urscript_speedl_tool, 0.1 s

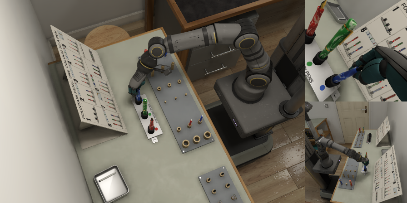R -25 1192 610, -1 100 -2, -74 -2 -67, 0, tips 8 43 101, 18 46 105, 7 45 106. Base. Camera 2148, 3 90 43, 100 -3 0

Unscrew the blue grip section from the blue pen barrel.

speedl(in_tool([0.000, 0.000, 0.000, 0.00, 0.00, 0.00]), a=5)
rq_move(255)
set_thumb([-0.010, -0.170, 0.080])
set_index([0.010, 0.130, 0.050])
set_middle([0.000, 0.100, 0.030])
set_base([0.000, 0.000, 0.00])
